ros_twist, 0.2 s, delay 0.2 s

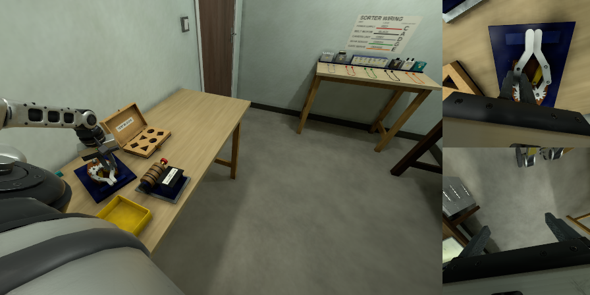R 302 -296 466, 0 0 -100, 0 100 0, 110. L 236 652 49, 0 0 -100, -93 36 0, 13. Base. Head 34 42. Camera 109 47 539, 62 42 -66, 57 -82 0

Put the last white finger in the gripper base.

right_twist: {linear: {x: 0.000, y: 0.000, z: 0.000}, angular: {x: 0.00, y: 0.00, z: 0.00}}
right_gripper: {position: 0.110}
left_twist: {linear: {x: -0.001, y: -0.003, z: -0.012}, angular: {x: 0.00, y: 0.00, z: 0.00}}
left_gripper: {position: 0.000}
cmd_vel: {linear: {x: 0.000, y: 0.000}, angular: {z: 0.00}}
head: {pan: 0.00, tilt: 0.00}
